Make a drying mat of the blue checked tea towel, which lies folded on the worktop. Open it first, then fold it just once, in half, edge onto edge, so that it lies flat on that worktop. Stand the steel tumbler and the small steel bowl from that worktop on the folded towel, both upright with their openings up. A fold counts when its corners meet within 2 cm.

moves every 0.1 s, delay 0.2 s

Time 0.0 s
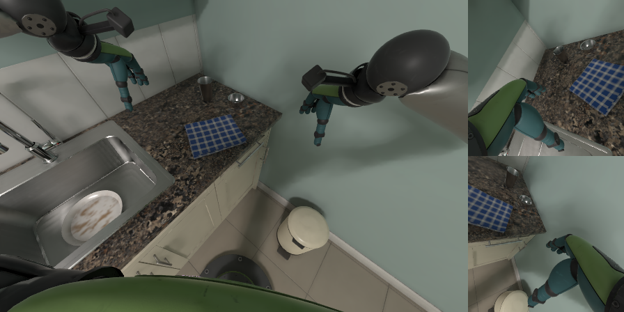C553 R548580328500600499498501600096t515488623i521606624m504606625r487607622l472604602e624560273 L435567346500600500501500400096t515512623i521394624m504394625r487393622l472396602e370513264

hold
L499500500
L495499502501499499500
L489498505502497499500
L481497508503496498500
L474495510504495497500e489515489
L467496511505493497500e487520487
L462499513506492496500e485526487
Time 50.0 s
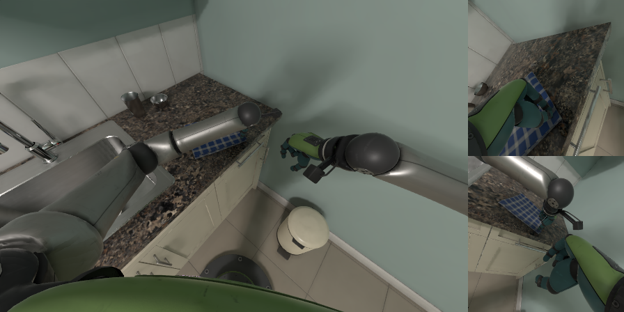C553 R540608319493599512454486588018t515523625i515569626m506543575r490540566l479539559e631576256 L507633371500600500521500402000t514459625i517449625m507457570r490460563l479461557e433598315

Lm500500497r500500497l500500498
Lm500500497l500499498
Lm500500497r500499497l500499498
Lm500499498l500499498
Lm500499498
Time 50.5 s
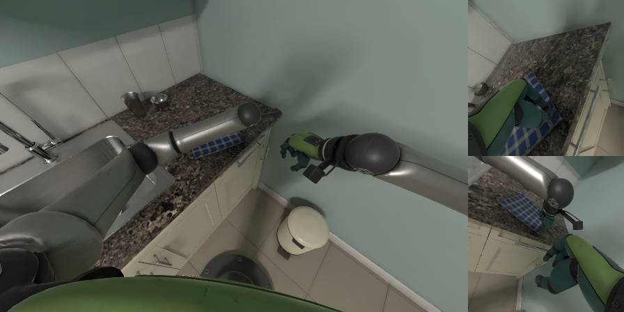C553 R540608319493599512454486588018t515523625i515570626m506543575r490540566l479539559e631576256 L507633371500600500521500402000t514459625i517450625m507456566r490460559l479460553e433598315

Lr499499499l500499499
Lm500499499
Lr500498499
Lr500498499
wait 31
L500498500t502487496i502511496
L500496500t501497498i500501499m500501504r500501502l501501502
L500496500t501510500i499487501m500500507r500502506l500501504
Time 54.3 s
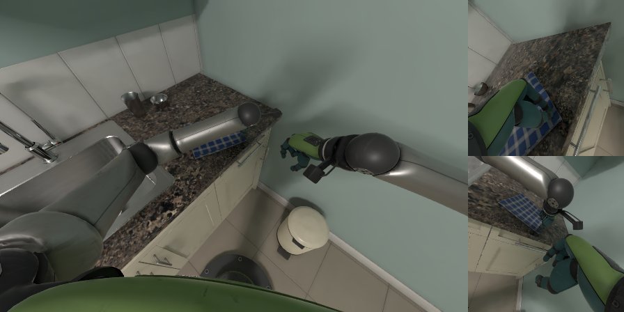C553 R540608319493599512454486588018t515523625i515569626m506543575r490540566l479539559e631576256 L507633371500600500521500402000t514459625i517450625m507455563r490457556l478458551e433598315

L499496500t501517500i498482501m500501509r500502509l501502508
L496498500t501515500i498480501r500502507
L494499500i499489499m500500502r500501505
Lm500500502
L498500500
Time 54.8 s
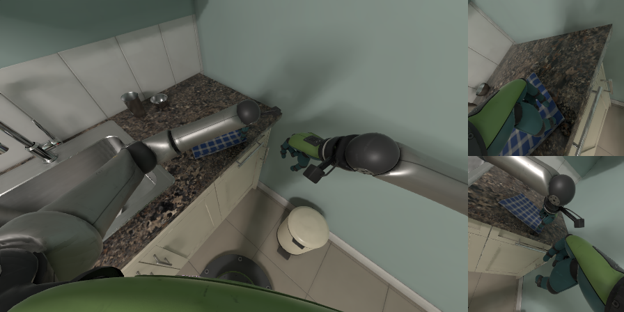C553 R540608319493599512454486588018t515523625i515570626m506543575r490540566l479539559e631576256 L506632371500600500521500402015t515474625i515432626m507456572r490460565l479460559e433597315

hold
L500500500m500500501
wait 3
L500503500
L500506500
L500506500
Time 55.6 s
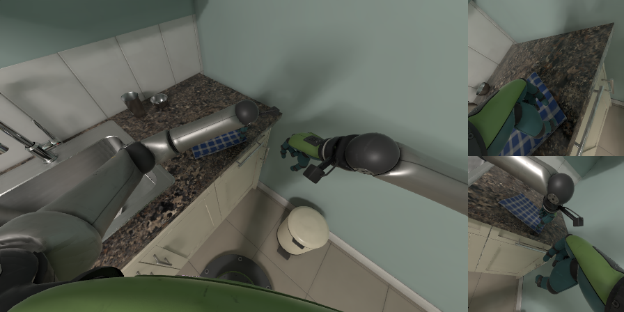C553 R540608319493599512454486588018t515523625i515569626m506543575r490540566l479539559e631576256 L506632371500600500521500402018t515476624i515430625m507456574r490460566l479460559e432597315

L500503500
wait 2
Lt500497500i500502500
L500501500t500494500i500504500
Li500504500
Lt500495500i500504500
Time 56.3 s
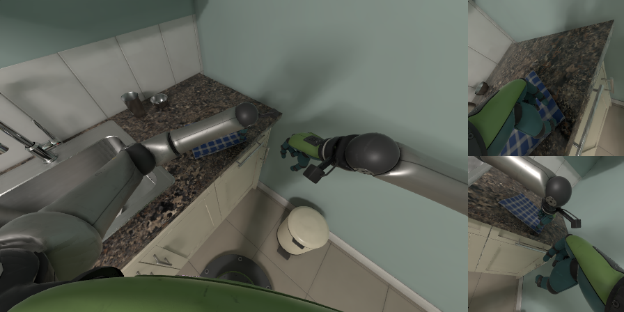C553 R540608319493599512454486588018t515523625i515569626m506543575r490540566l479539559e631576256 L506634371500600500521500402018t515476624i515431625m507456574r490460566l479460559e432598314

Lt500495500i500504500
Li500504500
Lt500495500i501505500
Lt500495500i501505500
Lt500495500i501505500
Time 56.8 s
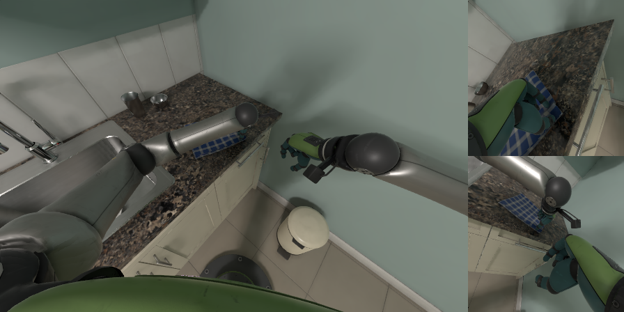C553 R540608319493599512454486588018t515523625i515569626m506543575r490540566l479539559e631576256 L506634371500600500521500402007t515468625i515437625m507456574r490460566l479460559e432598314

Lt500495500i500505500
Lt500495500i500505500
Lt499495500i500505500
Lt500494500i501506500
Lt500493499i501507499
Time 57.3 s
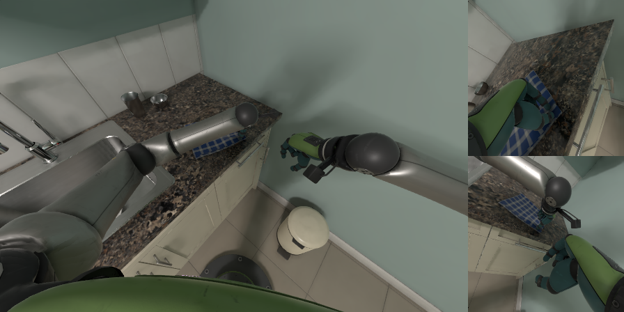C553 R540608319493599512454486588018t515523625i515569626m506543575r490540566l479539559e631576256 L506634371500600500521500402000t515462625i516443626m507456574r490460566l479460559e432598314

Lt500493499i501508498
Li501505499
Lt501491497i502510497m500501499r500500499
Lt501486495i502514495m500500497r500500497l500500497
Lt501484494i502516494
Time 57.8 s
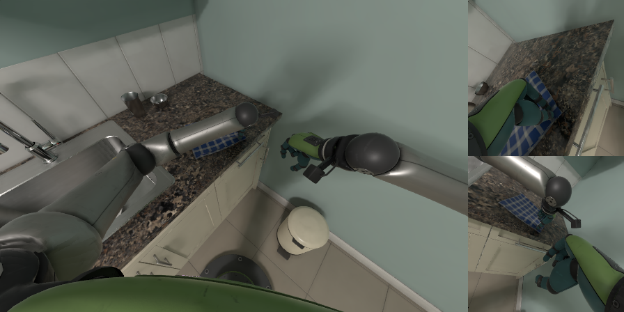C553 R540608319493599512454486588018t515523625i515570626m506543575r490540566l479539559e631576256 L506634371500600500521500402000t515460626i516445627m507456574r490460566l479460559e432598314

Lm500500497r500500497
Lm500500497r500500497l501500498
Lt501482494m500500497l501499498
Lm500500497r500500497l501499498
Lm500500497r500500497l500500498
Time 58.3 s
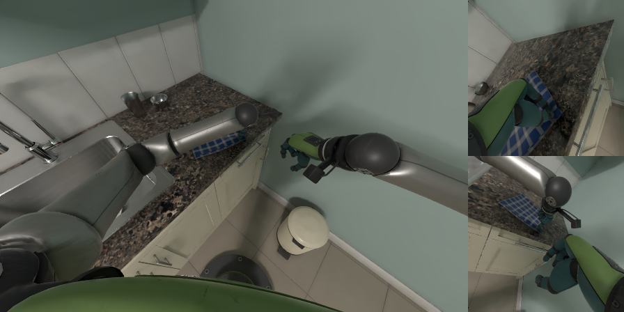C553 R540608319493599512454486588018t515523625i515569626m506543575r490540566l479539559e631576256 L506634371500600500521500402000t515460626i516446626m507456569r490460562l479460556e432598314

Lm500500497l500500498
Lm500500497r500499497l500500498
Lm500500497l500499498
Lm500499498
Lr499499499
Lm500499499l500499499
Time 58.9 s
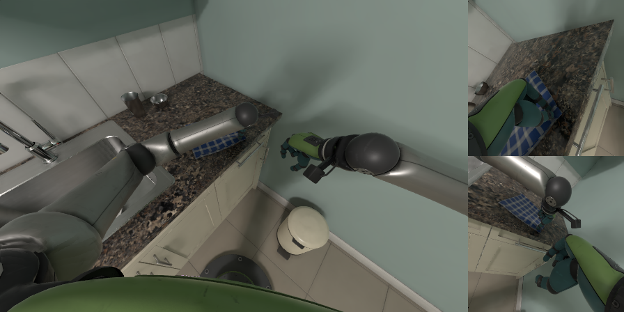C553 R540608319493599512454486588018t515523625i515569626m506543575r490540566l479539559e631576256 L506634371500600500521500402000t515460626i516446626m507456564r490459557l479459552e432598314

Lr499498499
L500499501t501481493i503518493
L497492505t502477491i504522491
L494484510t502476491i504523491
L493481513
L493482512
L496488508
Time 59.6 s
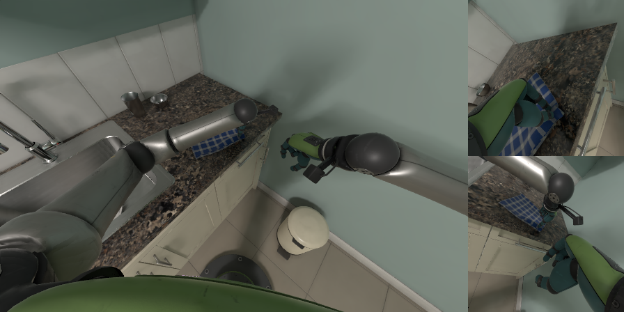C553 R540608319493599512454486588018t515523625i515569626m506543575r490540566l479539559e631576256 L504630373500600500521500402000t515460626i516447626m507455563r490457556l478458551e431597315

hold
hold
hold
hold
L503508494e499502499
L506515488e500506497
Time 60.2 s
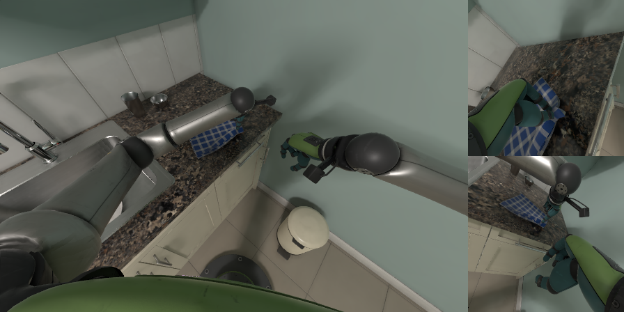C553 R540608319493599512454486588018t515523625i515569626m506543575r490540566l479539559e631576256 L503625377500600500521500402000t516461626i517447626m507455562r490457556l478458551e431594317

L507517487
L507515489
L504509493
hold
L500500500
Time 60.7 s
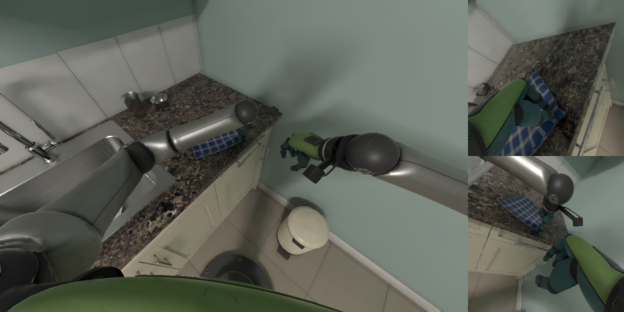C553 R540608319493599512454486588018t515523625i515569626m506543575r490540566l479539559e631576256 L505632371500600500521500402000t516461626i517447626m507455562r490457556l478458551e431597315

hold
Li503521491
Lt501485494i502513495m500501503r500501502l500501501
Lt500502498i499496499m500502507r500502506l501501503
Lt500515499i498482500m500501507l501503506
Lt499517499i497483499m500501508l501502507
Lm500500503r500500502
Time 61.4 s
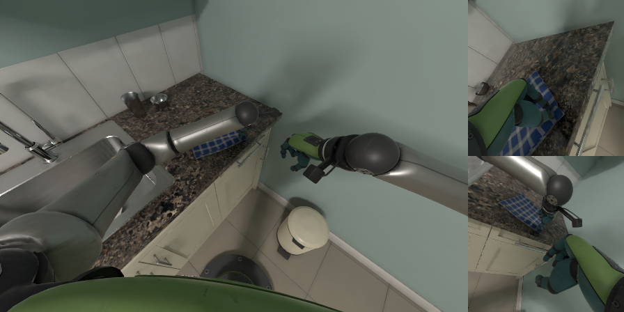C553 R540608319493599512454486588018t515523625i515569626m506543575r490540566l479539559e631576256 L506633371500600500521500402000t516461625i518446626m507456565r490459558l478459552e431598315

Li499496499m499500502r500500502l500500503
Lt500501500m499500502
Li500501500r500500502
Lr500500502
hold
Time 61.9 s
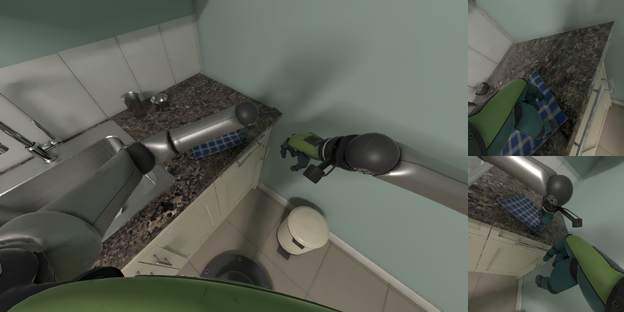C553 R540608319493599512454486588018t515523625i515569626m506543575r490540566l479539559e631576256 L506632371500600500521500402019t515477624i515429625m506457573r490459564l478461559e432598315

Lr500500502
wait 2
L500501498
L501502496
L501502497
L500502499
L500501500
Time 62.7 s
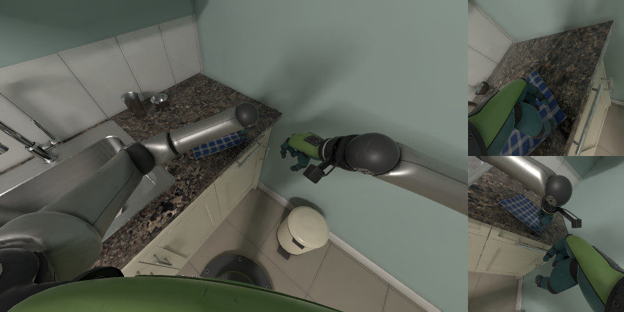C553 R540608319493599512454486588018t515523625i515569626m506543575r490540566l479539559e631576256 L506633370500600500521500402018t515476624i515430625m506457574r490459566l478461559e431598315

hold
hold
Lt500495500i500505500
hold
Lt500495500i500505500
Lt500495500i500505500
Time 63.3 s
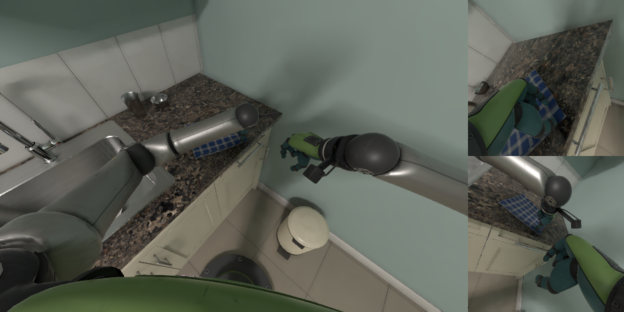C553 R540608319493599512454486588018t515523625i515570626m506543575r490540566l479539559e631576256 L506633370500600500521500402015t515474624i515432625m506457574r490459566l478461559e431598314

Li500505500
Lt500496500i501505500
Lt500496500i501506500
Lt500496500i501505500
Lt500496500i500505500
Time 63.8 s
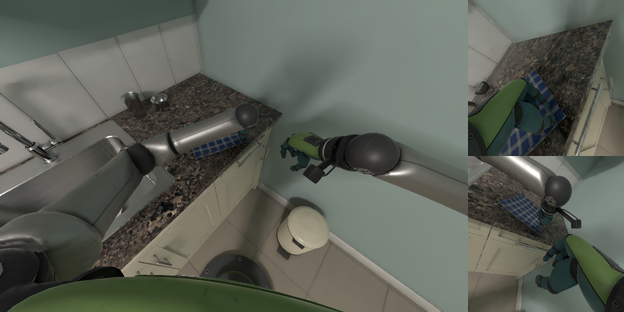C553 R540608319493599512454486588018t515523625i515570626m506543575r490540566l479539559e631576256 L506633370500600500521500402006t515468624i515438626m506457574r490459566l478461559e431598314

Lt499495500i500506500
Lt499495500i500506500
Lt500495500i501506499
Lt500495500i501506498
Lt500494500i501505499
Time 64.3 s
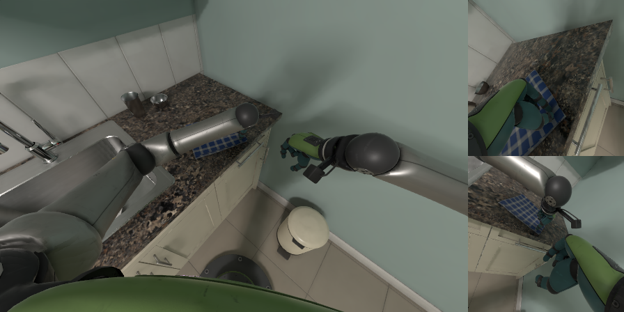C553 R540608319493599512454486588018t515523625i515569626m506543575r490540566l479539559e631576256 L506633370500600500521500402000t515461625i516447626m506457574r490459566l478461559e431598314

Lt500493500
Lt500493499
Lt501495498i500502499
Lt501490497i501509497m500500499r500500499
Lt502486495i502514495m501500497r500500497l501500497
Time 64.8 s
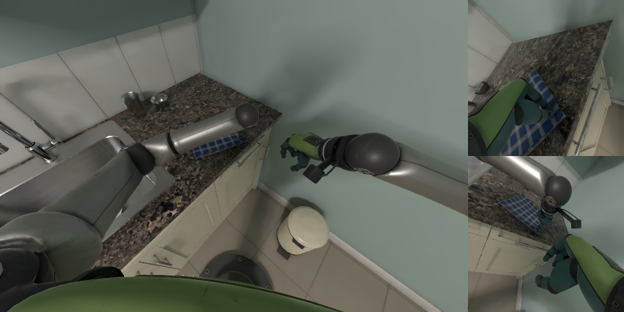C553 R540608319493599512454486588018t515523625i515569626m506543575r490540566l479539559e631576256 L506633370500600500521500402000t514458626i517447626m506457574r490459566l478461559e431598314

Lt502485495i503516494
Lt502485495m500500497r500500497
Lm500500497r500500497l501500498
Lm500500497l501500498
Lm500500497r500500497l500500498
Lm500500497r500500497l500500498
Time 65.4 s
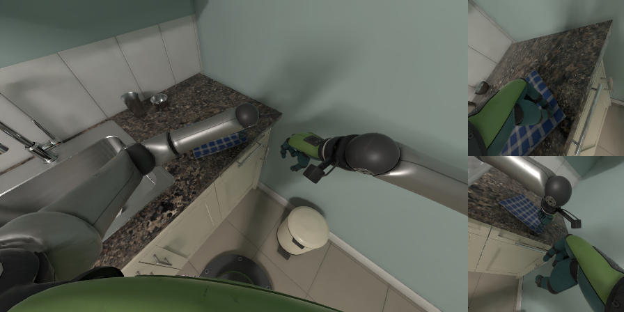C553 R540608319493599512454486588018t515523625i515569626m506543575r490540566l479539559e631576256 L506633370500600500521500402000t514457625i518448626m506457570r490460563l479461556e431598314

L500501501t502488496i501512496m500500498r500500498
L499502502t501500499i499500499m500500502r500500502l500500502
L499503502t501514500i498487500m500500506r500500504l500500504
Lt501515499i497483499m500500506l500501503
L500501500t500517499m500500505l501501503
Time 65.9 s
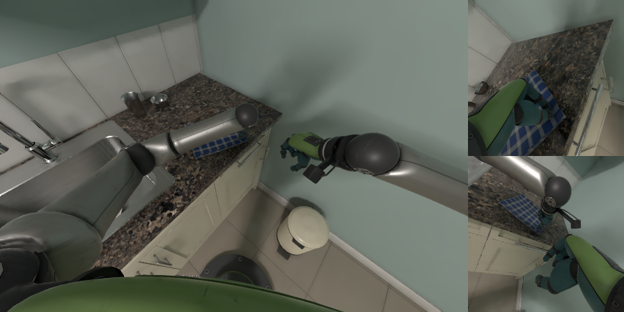C553 R540608319493599512454486588018t515523625i515569626m506543575r490540566l479539559e631576256 L506634371500600500521500402000t514457625i517447626m506457567r490460560l479461554e431598314

Lt500512499i499491500r500500502l500500502
Lt500510499r500500502
Lt500506500r500500502
Ll500500501
Lr500500501
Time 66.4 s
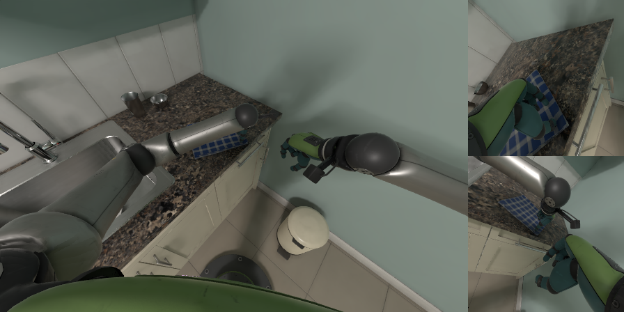C553 R540608319493599512454486588018t515523625i515570626m506543575r490540566l479539559e631576256 L506634371500600500521500402019t515477624i515430625m506457574r490460565l478461559e431598314

hold
Li500502499
Lt501495500i501506499m500500499r500500499l501500499
Lt501490499i501510498m500500497r500500497l501500497
Lt501488498i501510498
Lm500500497r500500497
Lt500497500i500502500m500500497r500500497l501499497
Lt499508502i498489502m500500502r500500502l500500502
